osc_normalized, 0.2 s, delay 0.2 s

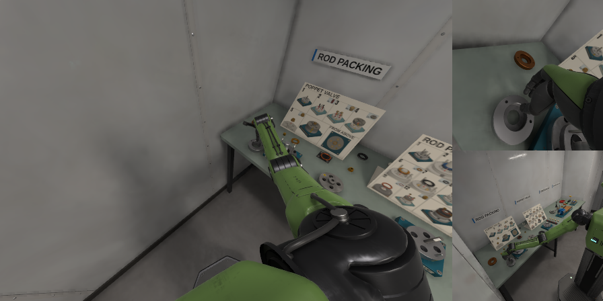R 631 -501 50, 0 1 -100, 64 -77 -1, 23, tips 15 27 125, 21 66 125, 4 66 125, -12 66 122. Base. Head -26 49. Camera 120 -34 685, 59 -29 -75, -44 -90 0

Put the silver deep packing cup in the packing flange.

[-0.002, 0.007, -0.002, 0.000, 0.000, 0.000, 0.44, -0.001, -0.022, 0.000, 0.000, 0.026, 0.000, 0.002, 0.024, 0.002, 0.000, 0.021, 0.000, 0.000, 0.000, 0.000, 0.000, 0.000]
